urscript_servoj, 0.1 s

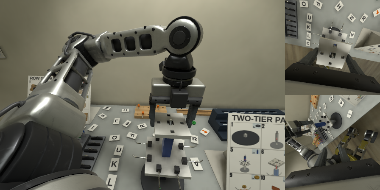R joints 129 63 -103 120 -30 69 39, 304 -108 1132, -17 68 -71, 18 -68 -71, 36. L joints 120 56 -93 126 117 -97 117, 316 192 1057, 0 0 -100, 71 -71 0, 88. Torso joints 374. Base. Head 48 29. Camera 101 68 1274, 58 65 -49, 74 -67 0
servoj([2.2546, 1.0936, -1.8062, 2.0895, -0.5306, 1.2113, 0.6879]) # right
rq_move(172) # right
servoj([2.0972, 0.9733, -1.6249, 2.1997, 2.0375, -1.7005, 2.0347]) # left
rq_move(52) # left
set_torso([0.374])
set_base([0.000, 0.000, 0.0000])
set_head([0.8394, 0.5070])

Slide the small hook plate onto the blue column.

servoj([2.0930, 0.9748, -1.6270, 2.2034, 2.0325, -1.6968, 2.0352]) # left
rq_move(75) # left
